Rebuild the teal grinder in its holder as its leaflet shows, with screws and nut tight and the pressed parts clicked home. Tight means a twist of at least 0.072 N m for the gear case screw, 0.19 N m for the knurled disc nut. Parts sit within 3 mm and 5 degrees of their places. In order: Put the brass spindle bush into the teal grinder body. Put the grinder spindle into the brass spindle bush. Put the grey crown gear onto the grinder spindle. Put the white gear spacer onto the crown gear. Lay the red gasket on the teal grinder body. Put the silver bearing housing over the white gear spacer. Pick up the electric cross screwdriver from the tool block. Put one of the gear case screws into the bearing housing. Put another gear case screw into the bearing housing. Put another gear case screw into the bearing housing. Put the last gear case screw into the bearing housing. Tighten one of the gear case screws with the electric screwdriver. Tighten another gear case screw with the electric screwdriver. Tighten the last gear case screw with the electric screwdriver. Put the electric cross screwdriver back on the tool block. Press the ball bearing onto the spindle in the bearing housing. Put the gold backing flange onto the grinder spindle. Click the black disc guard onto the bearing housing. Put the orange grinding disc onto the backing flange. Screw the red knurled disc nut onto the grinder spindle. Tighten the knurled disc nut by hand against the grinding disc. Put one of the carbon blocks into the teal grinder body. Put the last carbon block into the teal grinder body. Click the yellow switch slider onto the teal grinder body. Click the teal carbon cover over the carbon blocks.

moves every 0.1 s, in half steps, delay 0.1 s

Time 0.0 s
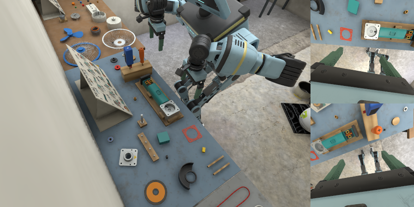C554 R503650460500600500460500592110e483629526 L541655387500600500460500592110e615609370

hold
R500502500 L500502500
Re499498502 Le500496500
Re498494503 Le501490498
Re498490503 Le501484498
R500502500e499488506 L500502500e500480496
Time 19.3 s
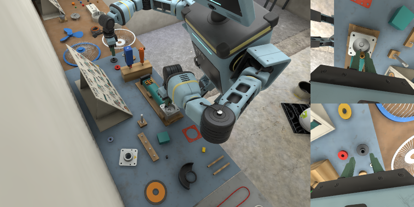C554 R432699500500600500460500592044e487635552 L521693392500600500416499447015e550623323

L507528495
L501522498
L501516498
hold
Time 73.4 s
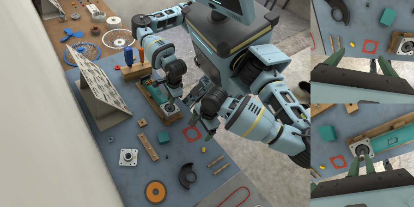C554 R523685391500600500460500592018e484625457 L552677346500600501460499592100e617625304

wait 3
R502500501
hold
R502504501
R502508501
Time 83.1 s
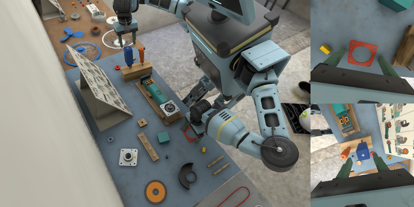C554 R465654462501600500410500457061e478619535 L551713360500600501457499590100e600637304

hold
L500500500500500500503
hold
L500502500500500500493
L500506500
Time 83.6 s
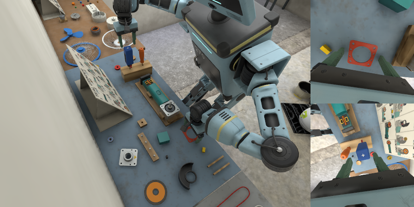C554 R465654462501600500410500457061e478619535 L551713360500600501457499590103e600637304

L500506500500500500496
L500506500
L500506500500500500497
L500506500
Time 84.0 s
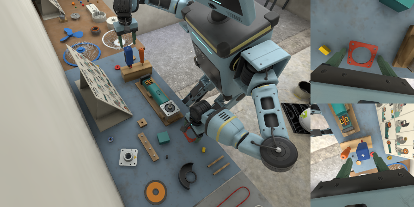C554 R465654462501600500410500457061e478619535 L551714360500600501457499590093e599638304

L500504500
L500504500
L500504500
L500504500
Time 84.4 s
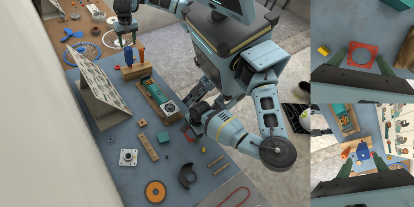C554 R465654462501600500410500457061e478619535 L551715360500600501457499590090e599638304

L500500500
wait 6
L500500500500500500497
hold
L500500500500500500497
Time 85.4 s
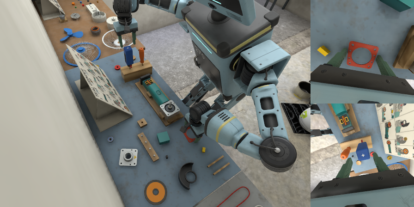C554 R465654462501600500410500457061e478619535 L551715360500600500457499590087e599638304

hold
L500500500500500500497
hold
L500500500500500500497
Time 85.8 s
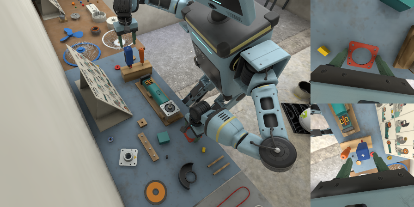C554 R465654462501600500410500457061e478619535 L551715360500600500457499590082e599638304

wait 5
L500498500
L498496499
L498490499500498500500
L497482498
L492474498500494500500
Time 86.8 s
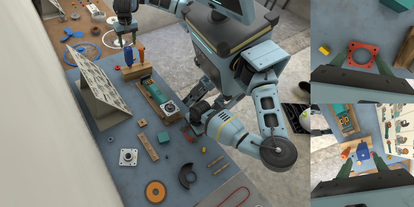C554 R465654462501600500410500457061e478619535 L551714360500600500456500590082e599638304

L488468498500490500500
L484462496500484500500
L481458496500480500500
L479458497500474500500
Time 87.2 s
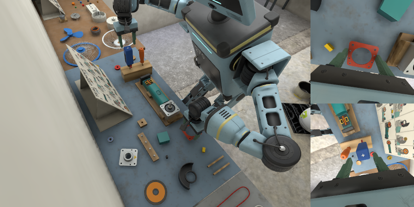C554 R465654462501600500410500457061e478619535 L548706359500600501448499585082e599635304

L477460501500468500500
L476462502500466500500
L476462505500464500500
L476462505500462500500
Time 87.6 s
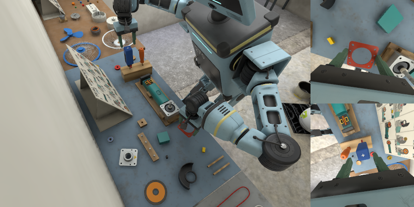C554 R465654462501600500410500457061e478619535 L543698359499600501432499573082e596633304

L475462507500462500500e476480502
L476466510500462500500
L479470513500462500500
L482474520501462498500
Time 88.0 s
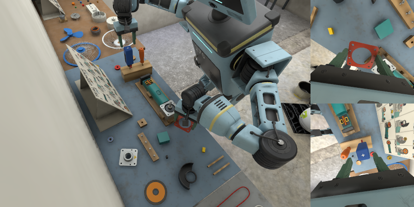C554 R465654462500600500410500457061e478618535 L538690361499600500414499551082e591629304

L482476524500464500500
L483482527500464500500
L483484530500462500500
L484484528500462500500e462486511
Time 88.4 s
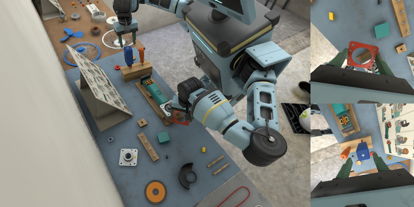C554 R465654462501600500410500457061e478618535 L534685366500600500402500522082e583628306

L484484528500462500500
L484484528500462500500
L483484530500462500500
L483486534500464500500
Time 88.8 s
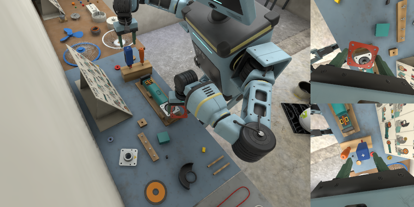C554 R465654462501600500410500457061e478619535 L531681373500600500400500493082e575625308

L484488537500464500500
L484492541502464501500
L484498544502464501500
L487506543500468500500e453494526
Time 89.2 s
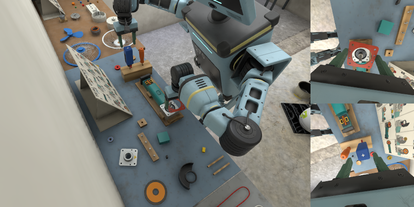C554 R465654462501600500410500457061e478619535 L527679381499600500406500466082e566624313

L487510539500472500500
L489516528500478500500
L492524518500486500500
L497534510
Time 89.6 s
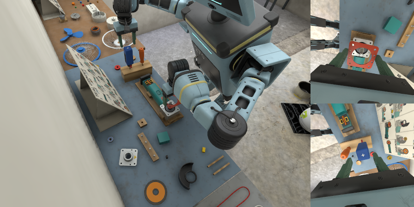C554 R464654462501600500410500457061e478619535 L525682388500600500414500449082e557624318

L498538503
L498540499
L500538500
L500532500
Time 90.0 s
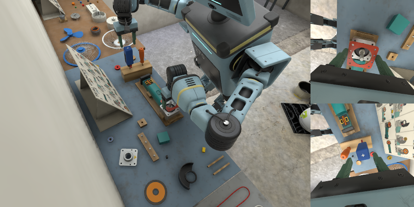C554 R465654462501600500410500457061e478619535 L524689389500600500415500448082e555629319

L500526500
L500518500
L500512500500498500500
hold
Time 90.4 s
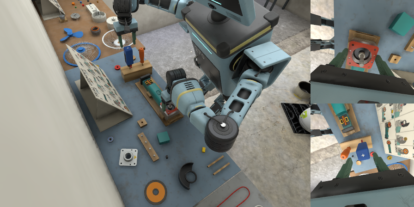C554 R465654462501600500410500457061e478619535 L524695389500600500415500448082e555633319

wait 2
L500500500
L500502500
L500504500
L500504500
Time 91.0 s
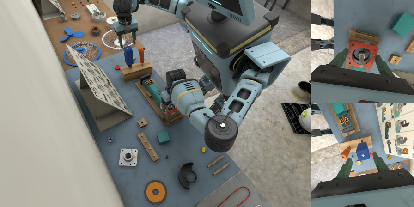C554 R465654462501600500410500457061e478619535 L524696389500600500415500447082e555633319

L500504500
L500506500
L500506500
L500506500
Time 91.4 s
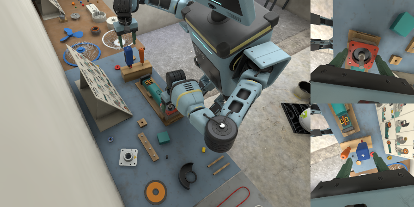C554 R465654462501600500410500457061e478619535 L524697389500600500415500447082e555634319

L500506500
L500506500
L500506500
L500508500
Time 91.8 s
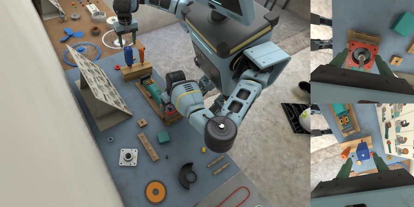C554 R465654462501600500410500457061e478619535 L524698389500600500415500447082e555635319

L500508500
L498506499
L500500500
hold
hold
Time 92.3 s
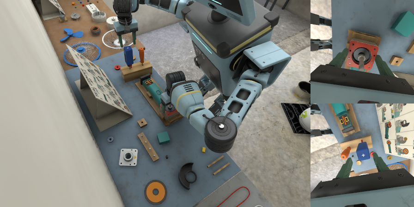C554 R465654462501600500410500457061e478619535 L524699389500600500415500447082e555635319

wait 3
L498500499
hold
hold
L501502498
hold
L501504498
hold
L501506498
L501508498
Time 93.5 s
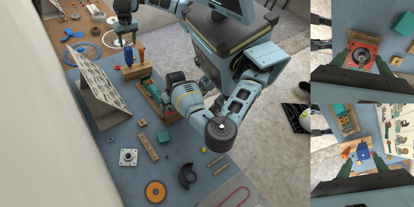C554 R465654462501600500410500457061e478619535 L524699389499600500415500447082e556635319

L500500500
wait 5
L501500498
hold
hold
L503500499
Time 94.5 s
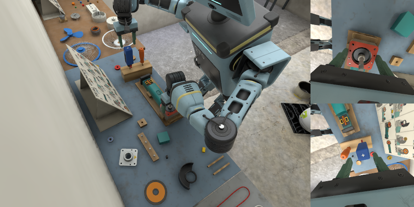C554 R465654462501600500410500457061e478619535 L524699389500600500415500447082e556635319

hold
L503502499
hold
L501504498
hold
L501506498
hold
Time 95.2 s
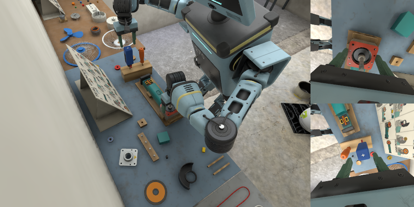C554 R465654462501600500410500457061e478619535 L524699389500600500415500447082e556635319

L501506498
hold
L501506498
hold
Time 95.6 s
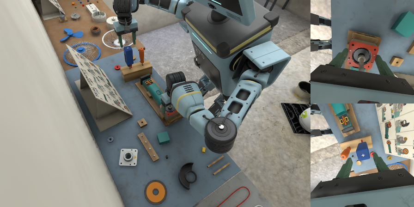C554 R465654462501600500410500457061e478619535 L524700389500600500415500447082e556636319

hold
L501506498
hold
L500500500
L501500498
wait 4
L501500498500500500516
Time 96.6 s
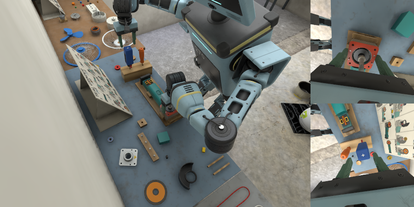C554 R465654462501600500410500457061e478619535 L524700389500600500415500447082e556636319

hold
hold
hold
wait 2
L500494500
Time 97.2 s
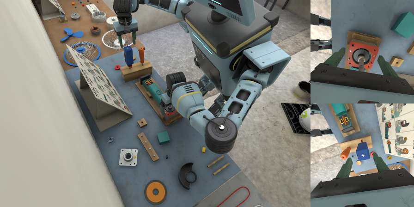C554 R465654462501600500410500457061e478619535 L525700389500600500415500447098e556636319

L500486500
L502472501
L502462501
L498450499500502500500
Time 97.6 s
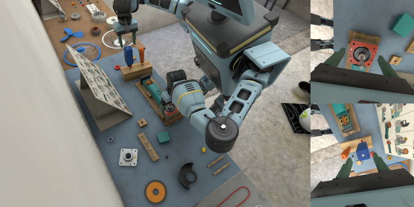C554 R465654462501600500410500457061e478619535 L525695389500600500415500447098e556634319

L493444496500504500503
L489450487500510500500
L485460478500516500492
L477474467500522500500
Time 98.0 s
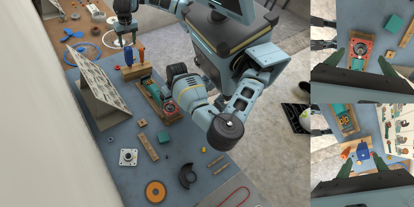C554 R465654462501600500410500457061e478619535 L523684387499600500412499452101e557628318

L470488460500528500489
L462496453500534500500
L461500451500538500496e517494491
L461502451500538500500
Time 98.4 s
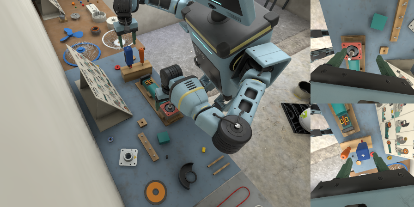C554 R465654462501600500410500457061e478619535 L517682379499600500405500469089e561627315

L461502451500538500497
L461504451500538500500
L462502453499536502497
L463504456499536502500
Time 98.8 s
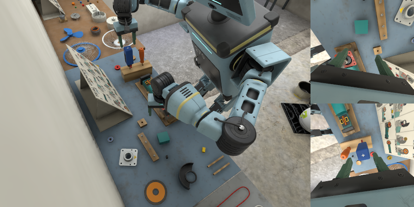C554 R465654462501600500410500457061e478619535 L508682367500600501400500501079e563627314

L466506458500538500497
L468510459500538500500
L468514459499538502500
L465514460499538502500
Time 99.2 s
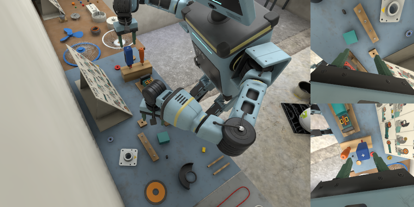C554 R465654462501600500410500457061e478619535 L500684358500600501404500528076e564628314

L465512460500538500495
L466512458500538500500
L468514459499536502500
L467514461499536502500
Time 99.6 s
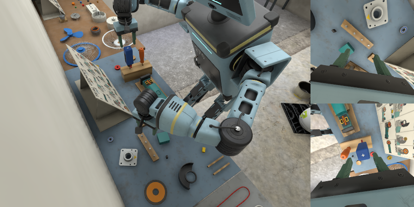C554 R465654462501600500410500457061e478619535 L493687349500600501416499554071e562629314

L467512461500538500496
L466512463500538500500e483498509
L464514462499538502497
L464514462499536502500
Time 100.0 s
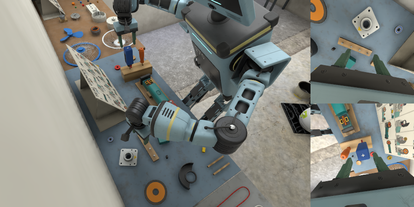C554 R465655462501600500410500457061e478619535 L485690341500600501434499575064e559630316

L467514461499534502500
L469522465500530500500
L468528466498524499500
L472532473497518501500
